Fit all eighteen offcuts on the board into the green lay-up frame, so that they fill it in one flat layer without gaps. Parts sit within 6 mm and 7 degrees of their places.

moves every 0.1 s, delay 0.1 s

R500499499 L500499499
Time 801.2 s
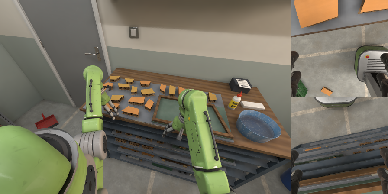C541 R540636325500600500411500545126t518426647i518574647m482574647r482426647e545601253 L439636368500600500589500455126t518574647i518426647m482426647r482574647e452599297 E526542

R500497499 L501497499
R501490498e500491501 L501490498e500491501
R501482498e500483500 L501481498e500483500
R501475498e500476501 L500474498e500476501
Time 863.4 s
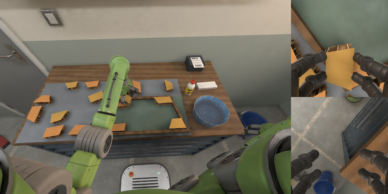C556 R628649284500600500431500573064t518460647i518540647m482540647r482460646e562608252 L477651348499600501454500411039t518528646i518473646m482472646r482528646e457605275 E497556

L564499491500482498500
L564500491500482498500
L564500491500482499500e527493508
L564499491500482499500
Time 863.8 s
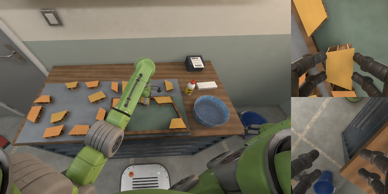C556 R627648284500600500431500573064t518460647i518540647m482540647r482460646e562608252 L504651344499600500479500402039t518528646i518473646m482472646r482528646e468601277 E497556

L563499491500482499500
L560499491501483499500e531490509
L550499492501486499500e527493508
L538499494501489498500e522493506
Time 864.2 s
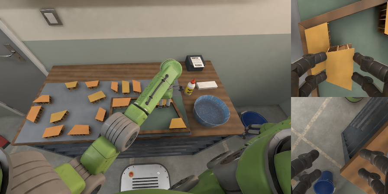C556 R627648284500600500431500573064t518460647i518540647m482540647r482460646e561607251 L528650340499600500503500400039t518528646i518473646m482472646r482528646e480595281 E497556

L523499497500493498500e513494504
L511499498500496499500e507498503
hold
L500499499501500499500
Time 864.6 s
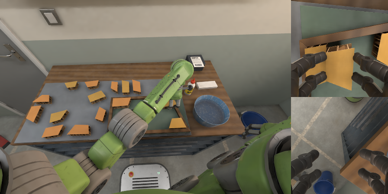C556 R627647284500600500431500573064t518460647i518540647m482540647r482460646e561607251 L535649339499600500510500401039t518528646i518473646m482472646r482528646e484594282 E497556

hold
hold
L498502500
L497506500500499500500
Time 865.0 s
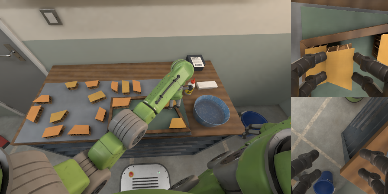C556 R627647284500600500431500573064t518460647i518540647m482540647r482460646e561607252 L535650340500600500510500400039t518528646i518473646m482472646r482528646e484594282 E497556

L497511500
L498515499
L500514501
L502509503
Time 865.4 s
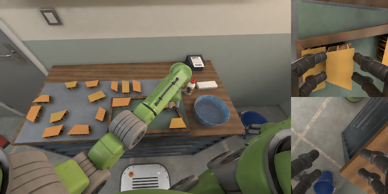C556 R627647284500600500431500573064t518460647i518540647m482540647r482460646e561607251 L535656340500600500511500401039t518528646i518473646m482472646r482528646e484597282 E497556

L502505502
L500503500t500494499i500509498m500510498r500490498
L500500500t500498499i500503499m500504499r500497499
Lt500501500i500499500m500499500r500501500
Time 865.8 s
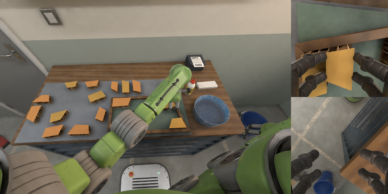C556 R627647284500600500431500573064t518460647i518540647m482540647r482460646e561607252 L535657341500600500511500401040t518528646i518473646m482472646r482529646e484597283 E497556

Lt500501500m500498500r500501500
Lt500501500i500498500m500498500r500501500
L499500499t500502500i500497500m500497500r500502500
L499500499t500504500i500495500m500495500r500504500
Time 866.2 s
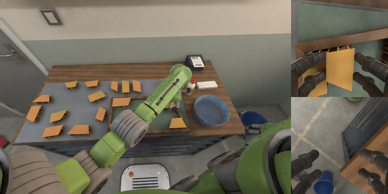C556 R627647284500600500431500573064t518460647i518540647m482540647r482460646e561607252 L536657341500600500511500401044t518530646i518471646m482470646r482531646e485597283 E497556

Lt500503500i500496500r500503500
Lm500495500
Li500498500
Lm500497501
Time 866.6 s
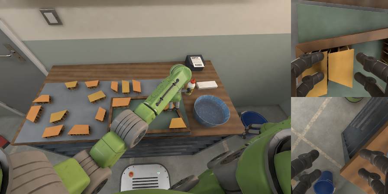C556 R627647284500600500431500573064t518460647i518540647m482540647r482460646e561607252 L535657341500600500511500401051t518533646i518467646m482465646r482534646e484597283 E497556

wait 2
L499496499i500500501
L498493499t500502500i500498500m500496500r500502500
L497491500500501500500i500498500m500498500
L493491502500503500500t500502500m500500499r500502500
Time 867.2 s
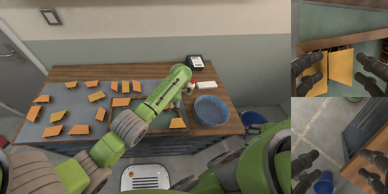C556 R627647284500600500431500573064t518460647i518540647m482540647r482460646e561607251 L535656341500600500511500401053t518534646i518465646m482463647r482534646e484596283 E497556

L484494506500508500500m500501500
L473498511500514500500
L460500517500520500500
L450499522500525500500
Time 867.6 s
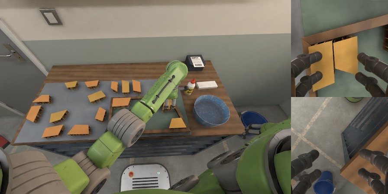C556 R627647284500600500431500573064t518460647i518540647m482540647r482460646e561607252 L527654345500600500496500400055t518536646i518464646m482463647r482536646e479598284 E497556

L443499525500528500500
Re501499500 L442499526500529500500e477511511
L442500526500529501500
L441500526500530501500
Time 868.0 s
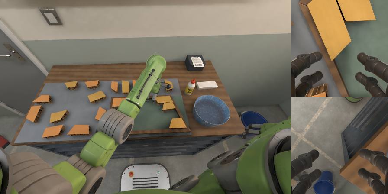C556 R627647284500600500431500573064t518460647i518540647m482540647r482460646e561607251 L508654355501600500462500408055t518536646i518464646m482463647r482536646e472601287 E497556

L441500526500530501500
L441499527501530500500
L441499526501530500500
L441499526501530501500
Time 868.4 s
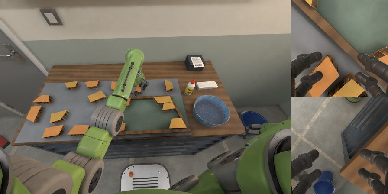C556 R627648284500600500431500573064t518460647i518540647m482540647r482460646e561607251 L480654368501600500423501436055t518536646i518464646m482463647r482536646e460604295 E497556

L442499526501529501500
L443499525500529501500
L449499522501526501500
L457499519501522500500
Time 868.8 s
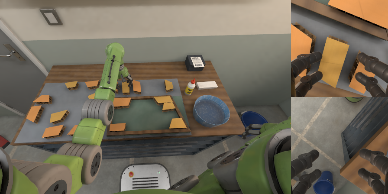C556 R628648284500600500431500573064t518460647i518540647m482540647r482460646e562607251 L456654379500600499403500474056t518536646i518464646m482463647r482536646e450601304 E497556

L470501513501515500500
L482502508501509501500
L492505502501504501500
L498505500
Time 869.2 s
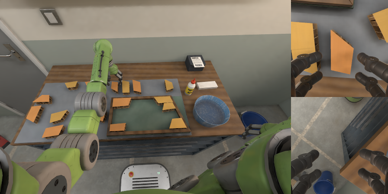C556 R628648284500600500431500573064t518460647i518540647m482540647r482460646e562607251 L446655384500600499400500492056t518536646i518464646m482463647r482536646e447600307 E497556

hold
hold
hold
hold
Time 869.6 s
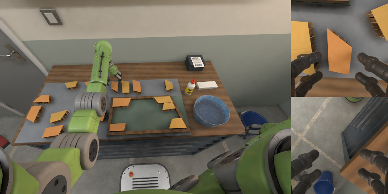C556 R628648284500600500431500573064t518460647i518540647m482540647r482460646e562607251 L445657385500600500400500493056t518536646i518464646m482463647r482536646e446601307 E497556

L500504498
L500509498500501500500
L500513498
L500513499t500498500i500503500m500503500r500498500
L500512499r500497500
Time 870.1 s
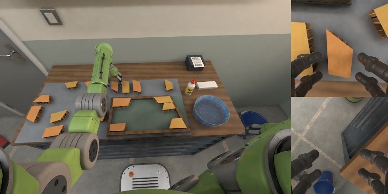C556 R628648284500600500431500573064t518460647i518540647m482540647r482460646e562607251 L445661384500600500400500494055t518536646i518464646m482463647r482536646e446603307 E497556

L500508499t500494500i500508499m500509499r500492499
Lt500500501i500501500m500501500r500499500
Lt500496500i500506500m500506499r500495500
L499499499t500501500i500498501m500498500r500502501
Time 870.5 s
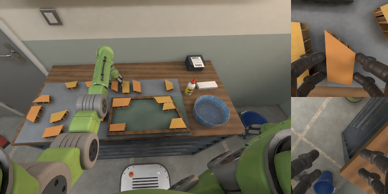C556 R628648284500600500431500573064t518460647i518540647m482540647r482460646e562607251 L445664384500600500400500494047t518532647i518469646m482469646r482531646e447603307 E497556

Lt500497500i500502501m500502501r500498501
Lt500495500i500505500m500504500r500496500
Lt500495500i500505500m500505500r500495500
Lt500500499i500501500m500505500r500495500
Lt500497499i500505499m500504499r500496499
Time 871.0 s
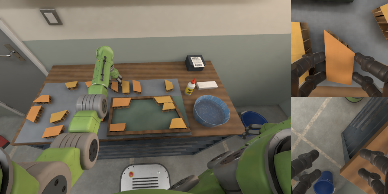C556 R628648284500600500431500573064t518460647i518540647m482540647r482460646e562607251 L445664384500600500400500494043t518529647i518471647m482471647r482528647e446603307 E497556

Lt500493499i500510498m500509498r500492498
Lt500489498i500515496m500514496r500487496
Li500515496r500486496
L500493499
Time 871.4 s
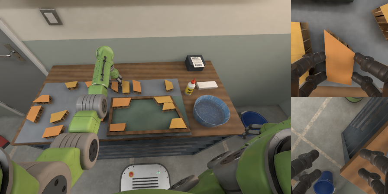C556 R628648284500600500431500573064t518460647i518540647m482540647r482460646e562607251 L445664384500600500400500494041t518528647i518472647m482472646r482527646e446603307 E497556

L500484499e500497502
L500472498e500493502
L500466496500499500500
L503472490500495500500
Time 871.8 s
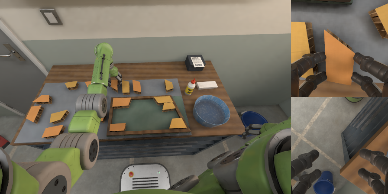C556 R628648284500600500431500573064t518460647i518540647m482540647r482460646e562608251 L445658384500600500400500494041t518528647i518472647m482473646r482527646e447602307 E497556

L507485481499489500500
L514494467499481499500
L520498455500473499500
L524501444499467500500
